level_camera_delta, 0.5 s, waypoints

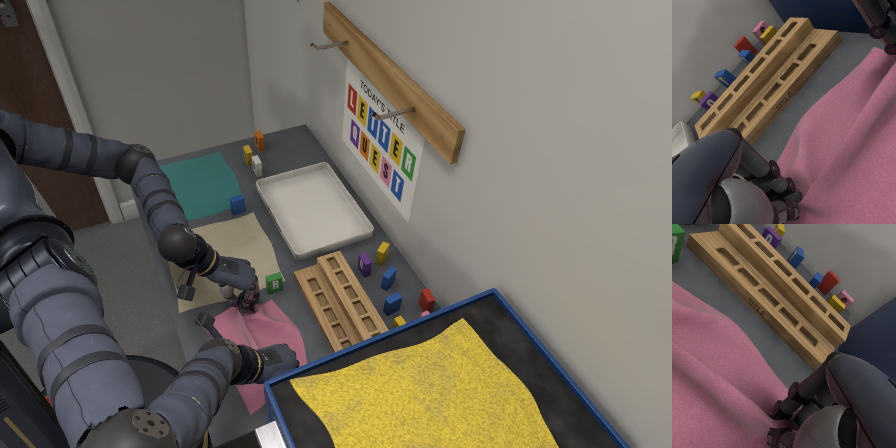R -80 965 504, 0 100 0, 82 0 57, 0, tips 15 40 123, 22 51 125, 2 47 124, -13 47 122, -27 49 109. L -168 964 678, 0 100 0, -99 0 -12, 0, tips 14 -43 125, 22 -52 126, 5 -52 126, -12 -47 122, -28 -49 109. Base. Camera 1011, 3 72 70, 100 -4 0

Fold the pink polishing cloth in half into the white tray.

R502457501t506538478i497475487m503490494r500500500l499500500 L502458501500500500501t507458474i496526487m500513493r500499500l500500501
